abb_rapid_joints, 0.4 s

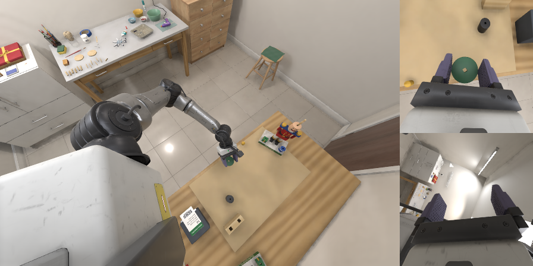R joints 139 6 9 103 143 -54 102, -157 -241 1080, -85 49 -20, -41 -35 84, 94. L joints 32 48 -72 103 -97 39 -54, 387 127 173, 3 -71 -71, -100 -3 0, 55. Torso joints 580. Base. Head 69 67. Camera 181 54 905, 14 36 -92, 93 -36 0
T_ROB_R: MoveAbsJ [138.8,6.5,8.8,102.6,143.4,-53.7,102.2], vmax, fine, tool0;
T_ROB_R: g_MoveTo 94.0;
T_ROB_L: MoveAbsJ [31.7,47.6,-71.6,103.3,-96.8,39.1,-54.0], vmax, fine, tool0;
T_ROB_L: g_MoveTo 54.5;
Set_torso [580.3];
Set_base [0.0,0.0,0.0];
Set_head [68.6,67.0];

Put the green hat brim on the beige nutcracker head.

T_ROB_R: MoveAbsJ [138.9,6.5,8.7,102.6,143.4,-53.6,102.2], vmax, fine, tool0;
T_ROB_L: MoveAbsJ [31.6,47.6,-71.6,103.5,-96.9,39.0,-53.9], vmax, fine, tool0;
T_ROB_L: g_MoveTo 49.9;
Set_base [96.7,28.0,-5.6];
